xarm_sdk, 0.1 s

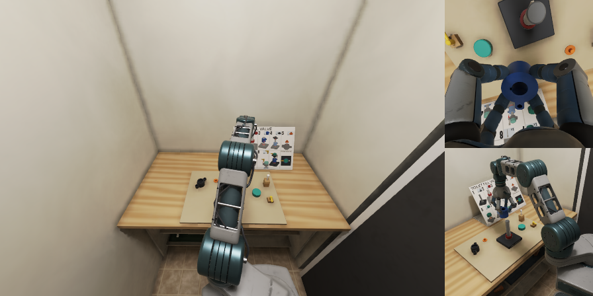R 602 -73 181, 1 -1 -100, 97 24 0, 50, tips 0 -34 156, 36 0 157, 0 35 157, -33 0 157. Base. Camera 26 148 755, 79 -15 -60, -18 -98 0
arm.set_servo_cartesian([601.8, -73.0, 180.7, 179.7, 0.8, 104.1])
arm.set_gripper_position(266)
arm.move_thumb(0.0, -34.0, 156.2)
arm.move_index(35.8, 0.0, 156.9)
arm.move_middle(0.0, 35.1, 157.2)
arm.move_ring(-33.3, 0.0, 156.9)
base.move(0.0, 0.0, 0.0)

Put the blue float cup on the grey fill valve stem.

arm.set_servo_cartesian([586.1, -58.9, 203.7, 179.7, 0.8, 79.1])
arm.set_gripper_position(188)
arm.move_thumb(0.0, -10.2, 146.0)
arm.move_index(-1.2, 0.0, 138.2)
arm.move_middle(0.0, -2.0, 137.4)
arm.move_ring(2.6, 0.0, 137.3)
base.move(0.1, 0.0, 0.0)
